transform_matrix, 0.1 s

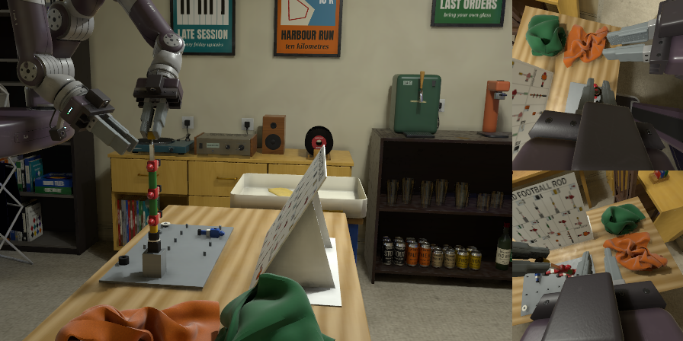R 431 -224 316, 79 -8 -61, -10 -100 0, 26. L 450 -129 333, 1 -64 -76, -100 -1 0, 15. Base. Camera 797 -1168 466, -12 97 -20, 99 12 2
right matrix: 0.607 -0.096 0.789 0.431 -0.058 -0.995 -0.077 -0.224 0.792 0.001 -0.610 0.316; gripper: 0.026
left matrix: 0.005 -1.000 0.005 0.450 -0.764 -0.007 -0.645 -0.129 0.645 -0.001 -0.764 0.333; gripper: 0.015
base: 0.000 0.000 0.000

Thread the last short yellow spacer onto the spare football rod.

right matrix: 0.607 -0.096 0.789 0.431 -0.057 -0.995 -0.077 -0.224 0.792 0.002 -0.610 0.316
left matrix: 0.005 -1.000 0.006 0.451 -0.765 -0.007 -0.644 -0.129 0.644 -0.002 -0.765 0.327; gripper: 0.010
